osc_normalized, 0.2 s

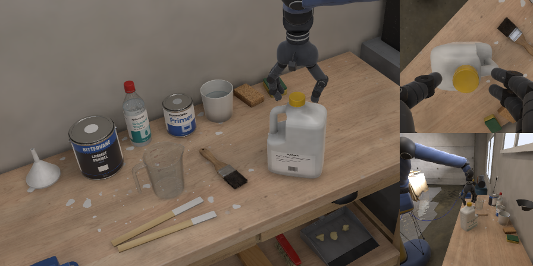R 535 -779 283, 0 -1 -100, 100 -2 0, 80, tips 0 -52 176, 15 50 178, -15 50 178. Camera 279 430 1174, 33 -70 -64, -93 -35 -10

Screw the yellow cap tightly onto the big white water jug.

[0.001, 0.000, 0.194, 0.000, 0.000, 0.000, -0.05, 0.000, 0.000, 0.000, 0.000, 0.000, 0.000, 0.000, 0.000, 0.000]
